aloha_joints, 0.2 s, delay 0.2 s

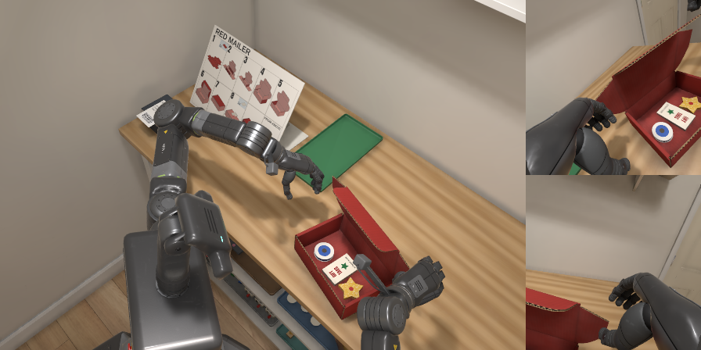R joints 101 45 -70 113 58 -59 72, 568 -64 1045, 27 48 -83, 92 11 37, 44, tips 14 17 125, 21 76 125, 4 76 125, -12 77 122, -27 79 109. L joints 89 81 -54 134 81 -74 57, 420 262 976, 7 -24 -97, -100 1 -7, 59, tips 15 -10 124, 21 -84 126, 4 -84 126, -13 -84 121, -27 -86 109. Torso joints 181. Base. Camera 122 -486 2045, 15 61 -78, 97 -25 -1
[1.545, 1.422, -0.942, 2.340, 1.411, -1.295, 1.003, 0.62, 0.015, -0.010, 0.124, 0.021, -0.084, 0.126, 0.004, -0.084, 0.126, -0.013, -0.084, 0.121, -0.027, -0.086, 0.109, 1.763, 0.791, -1.229, 1.967, 1.015, -1.023, 1.251, 0.46, 0.014, 0.017, 0.125, 0.021, 0.076, 0.125, 0.004, 0.076, 0.125, -0.012, 0.077, 0.122, -0.027, 0.079, 0.109, 0.181, 0.000, 0.000, 0.000]

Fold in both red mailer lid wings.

[1.550, 1.461, -0.901, 2.238, 1.451, -1.200, 1.095, 0.62, 0.014, -0.010, 0.125, 0.021, -0.085, 0.126, 0.004, -0.084, 0.126, -0.013, -0.084, 0.121, -0.028, -0.087, 0.109, 1.779, 0.760, -1.237, 1.816, 1.256, -0.988, 1.074, 0.46, 0.015, 0.018, 0.125, 0.021, 0.076, 0.125, 0.004, 0.076, 0.125, -0.012, 0.077, 0.122, -0.028, 0.078, 0.109, 0.181, 0.000, 0.000, 0.000]
